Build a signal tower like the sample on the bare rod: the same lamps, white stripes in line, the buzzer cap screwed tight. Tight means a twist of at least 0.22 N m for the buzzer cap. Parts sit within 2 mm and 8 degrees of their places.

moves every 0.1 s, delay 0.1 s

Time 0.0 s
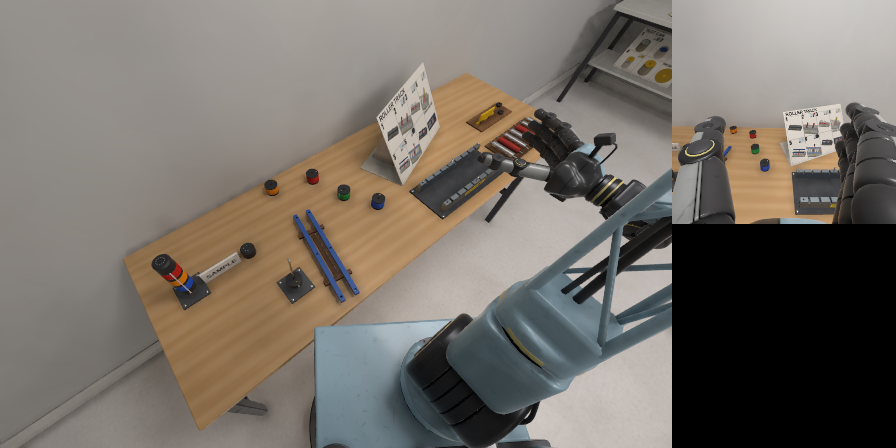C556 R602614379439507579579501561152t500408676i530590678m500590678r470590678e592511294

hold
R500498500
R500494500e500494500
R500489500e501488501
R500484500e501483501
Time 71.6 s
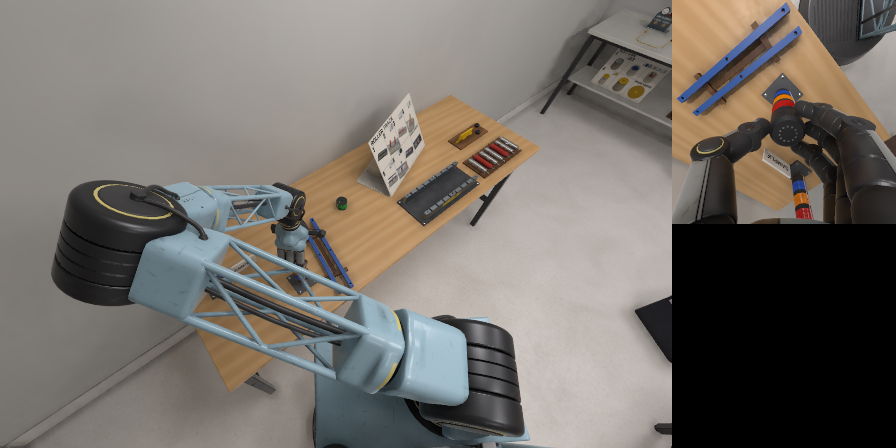C556 R469726368501600495482495402045t500470676i530521676m500538679r470522677e440577292

Rt500498500i500502500m500500499r500501500
Rt500498500r500501500
Rt500496500i500504500m500502500r500504500
Rt500493500i500512501m500506500r500513500
Rt500490500i500516502m500510500r500520501
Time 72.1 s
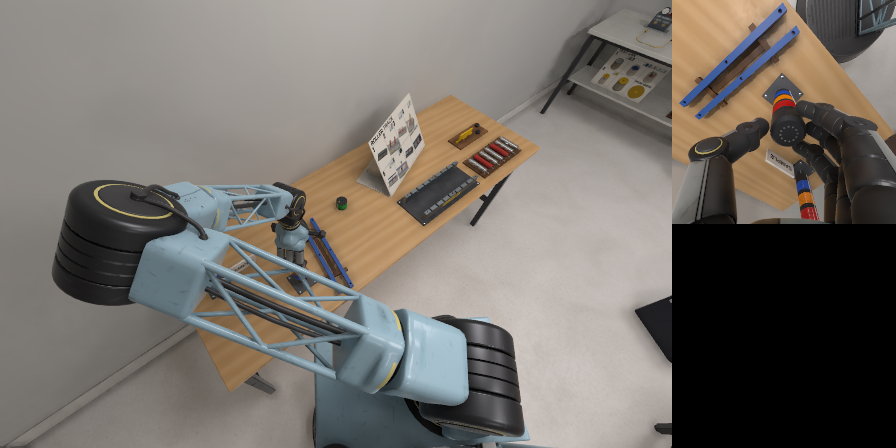C556 R470726368501600495481495402051t500466676i530524676m500540678r470525677e440577292

Ri500514501m500507500r500515501
R500500500500498500500m500502500r500507501
R500500500500485500500m500498500r500501500
R500500500500468500500m500497500r500499500e502496502
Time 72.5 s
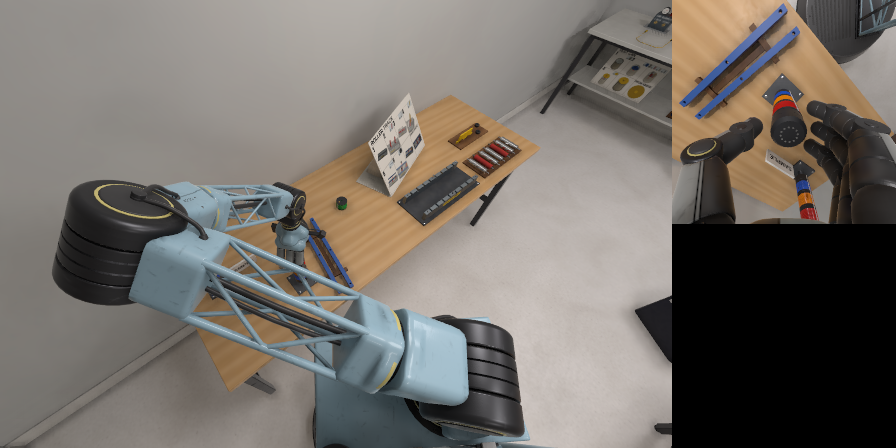C556 R470726368501600495484495401066t500458676i530539678m500547678r470542678e440576292

R500500500500459500500m500497500
R500500499500457500500m500497499e503493501
R500500499501457500500m500497499
R500499499501457500500m500497500
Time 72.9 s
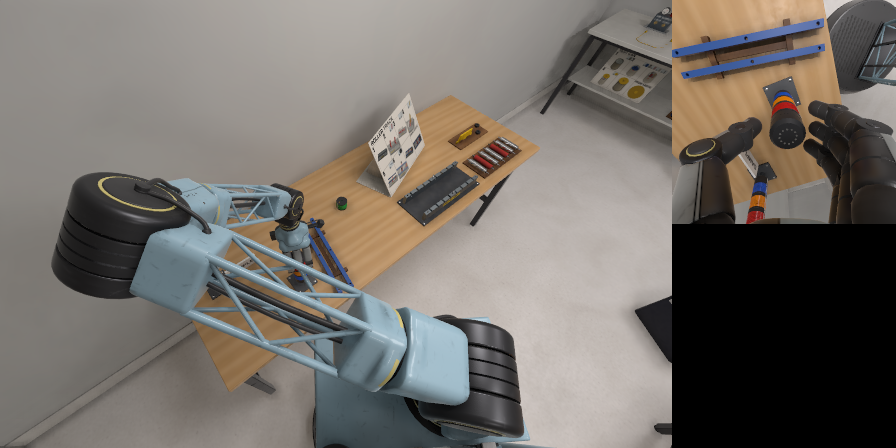C556 R470726368503600496535495406064t500457676i530540678m500544678r470541678e441575293

R501499500500457500500m500497500e506490504
R501500500500458500500
R500500500500458500500m500499500
R500499499500458500500e510487508
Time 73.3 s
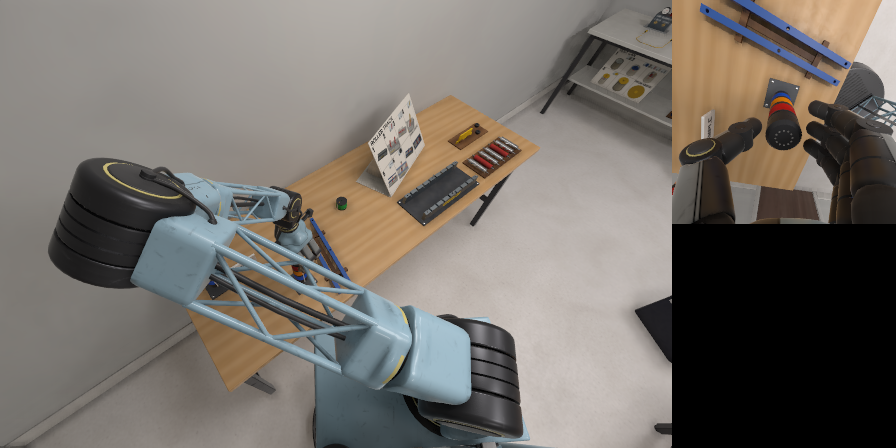C556 R470726368504600499584496445060t500457676i530540678m500541678r470541678e444570295

R501499500500459500500
R500500500500460501500e511487511
R500500500500459501500
R501499500500459500500
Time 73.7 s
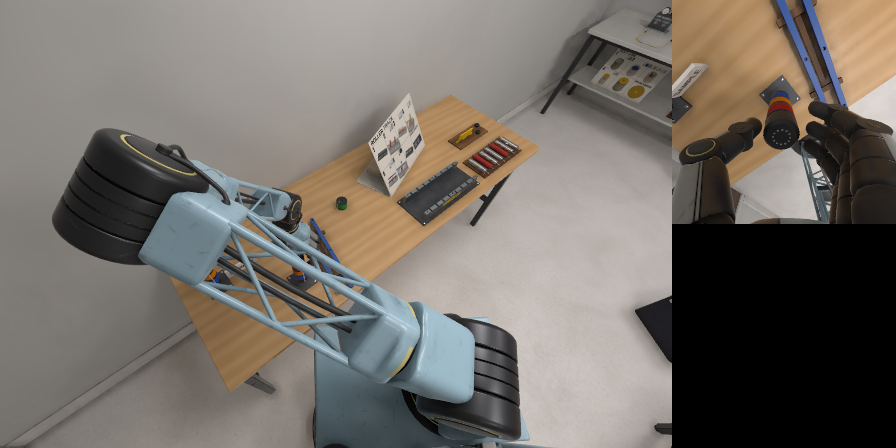C556 R470726368504600502600496503060t500457676i530540678m500541678r470541678e448564299

R501499499500459500500
R500500499499458500500e516486517
R500500500499458500500
R500499500499457500500e519487519
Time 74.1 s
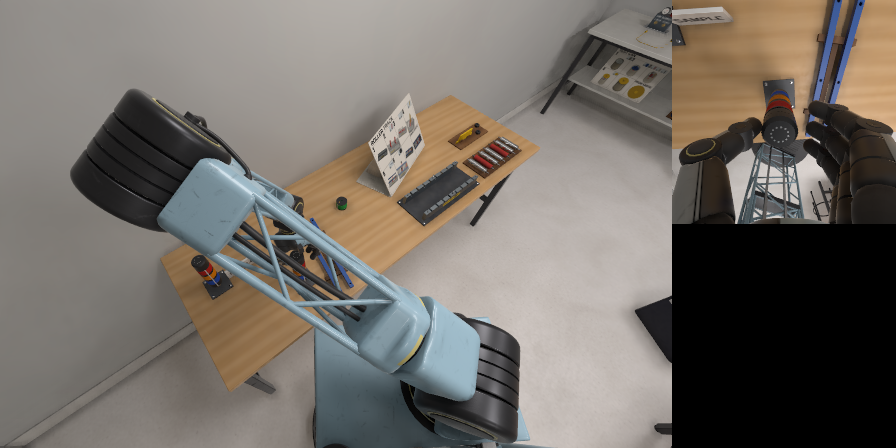C556 R470726367502600503574496567060t500457676i530540678m500541678r470541678e457557308

R501499500500456500500e520487519
R501500500500456501500
R500500499499454500500
R500499500499453500500e522491521
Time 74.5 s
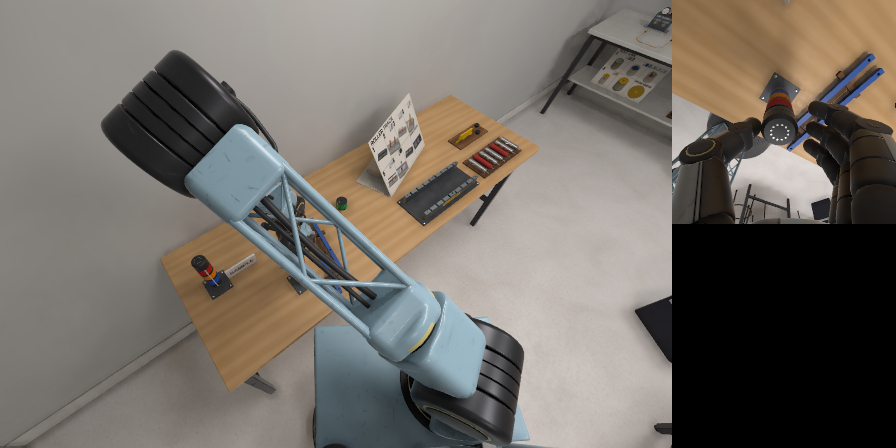C556 R470726368500600504527497596060t500457676i530540678m500541678r470541678e464553315

R500499499499451500500
R501500499499448500500
R501500500499445500500
R501500501499443500500
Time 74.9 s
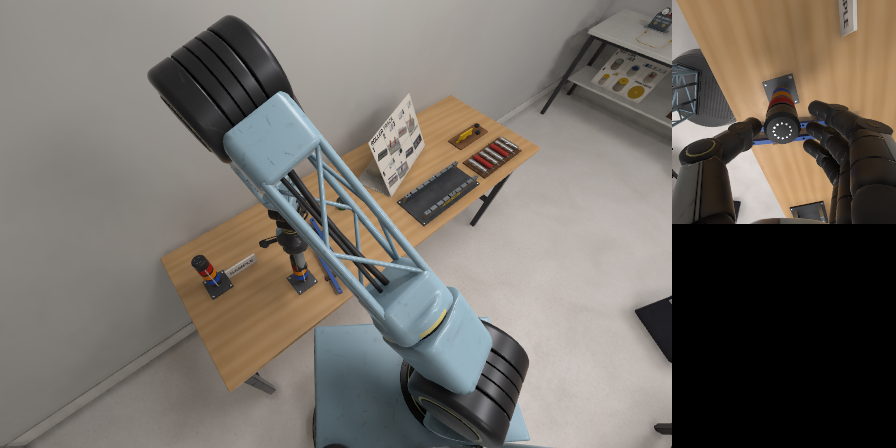C556 R470726367499600502456498590060t500457676i530540678m500541678r470541678e473549324

R500499500500442500500e519497517
R499499500500441500500
R499500500500440500500
R500500500500441500500
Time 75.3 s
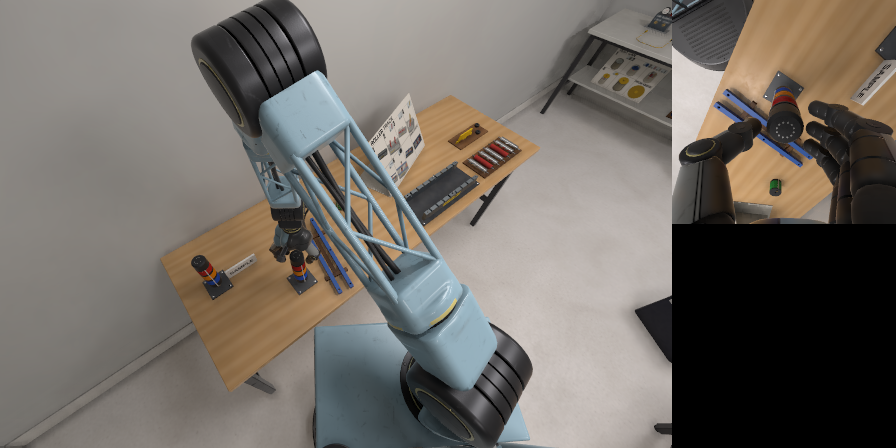C556 R470726367498600500401498514060t500457676i530540678m500541678r470541678e484547334

R500499500500441499500
R500499500500441499500
R500500500500441500500
R500500500500441501500e514500511
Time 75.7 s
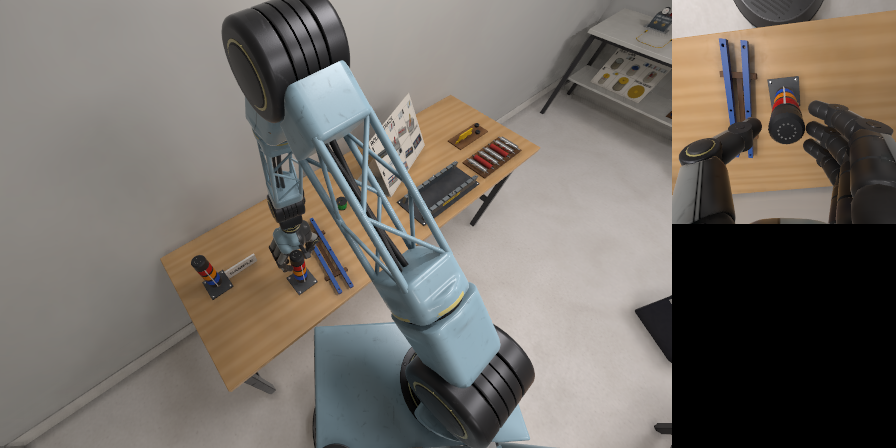C556 R469726368500600499420499440060t500457676i530540678m500541678r470541678e488547338

R500500500500441501500
R500500498501441500500
R501500499501441500500
R500500500500441501500
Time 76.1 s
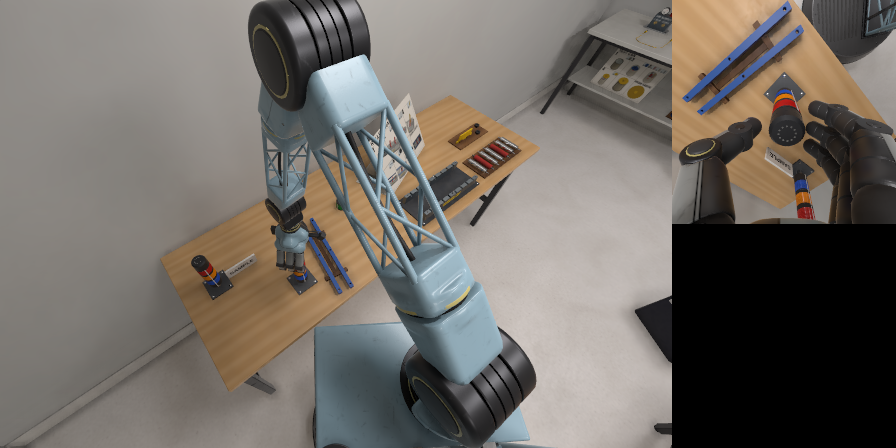C556 R470726367501600500506500400060t500457676i530540678m500541678r470541678e496547344

R500500500500441501500t500503500i500497500m500497500r500497500
R501500500500441500500t500507500i500493500m500493500r500493500
R500499500500454500500t500510500i500490500m500490500r500490500e515502510
R500499500500478501500t500502500i500499500m500499500r500499500
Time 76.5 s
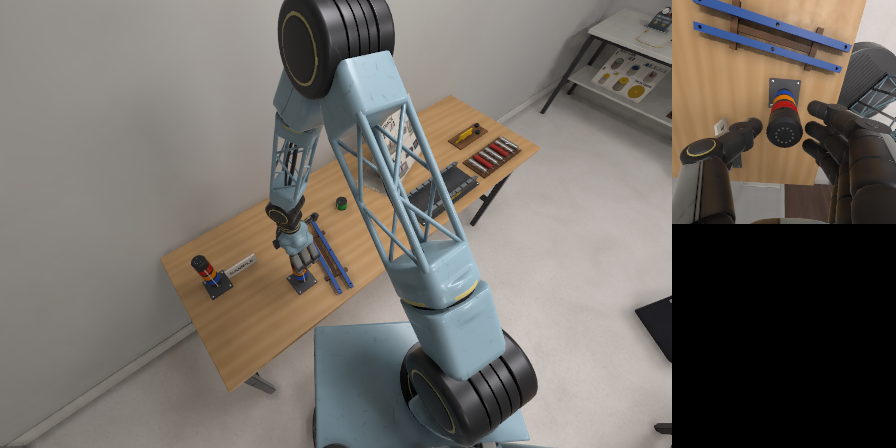C556 R469726367501600500574499433056t500459676i530538678m500538678r470538678e502548349

R500500500500495501500t500507499i500497500m500497500r500497500
R500500500500500500500t500511497i500496499m500495499r500495499
R500500500t500515496i500493498m500492498r500492498
Ri500495499
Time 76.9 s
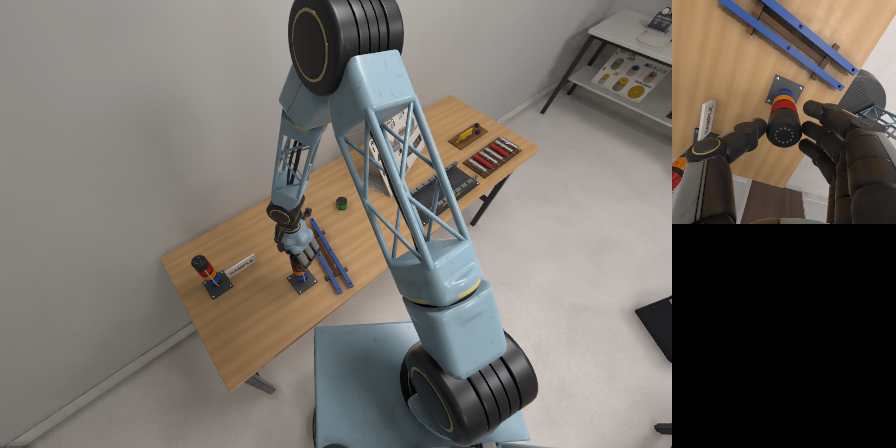C556 R469726368500600500586500449044t500467675i530531677m500534678r470531678e504548350

R501500498500514500500t500513496i500495499m500490498r500495499
R502500498500537500500t500513497i500496500m500489498
R502500497500554500500
R501500497500560500500i500498500r500498500
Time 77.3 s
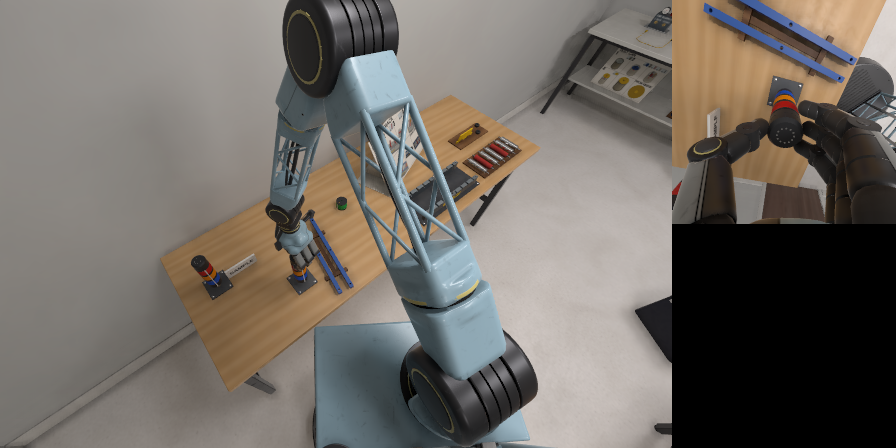C556 R469726367500600500572500430043t500468675i530526676m500534678r470525676e502548348

R501500497500561500500r500499500
R500500497500561500500t500511497
R499500497500561499500t500510497i500501500r500501500e478499483
R498500498500560499500t500509498m500490499
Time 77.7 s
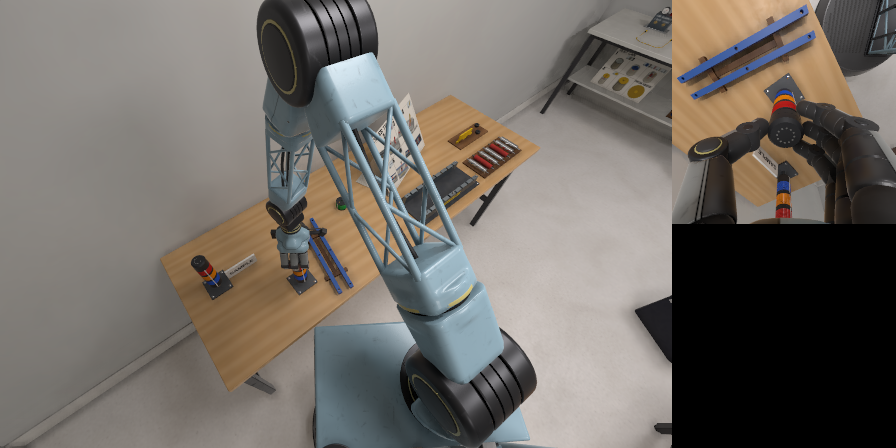C556 R470726367500600500492500400043t500468675i530524676m500534678r470524676e495547343

R497500498500560500500t500508498i500502501r500501501
R497500499500561500500e480501484
R497500500500561500500m500491498
R496500501501561500500r500501500
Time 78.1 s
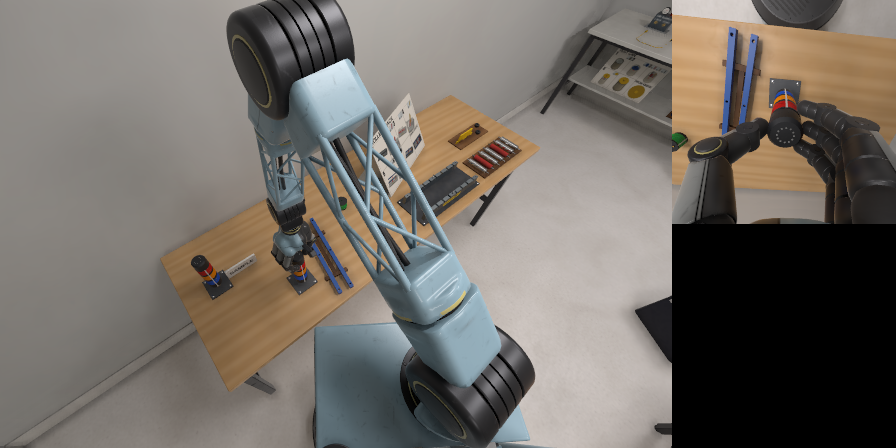C556 R469726366500600499412500452043t500468675i530526677m500534678r470525677e485547335

R497500502501561500500t500508498i500501500m500492498
R498500503500560500500
R498500503500560500500e475506480
R498500504500561499500t500509498
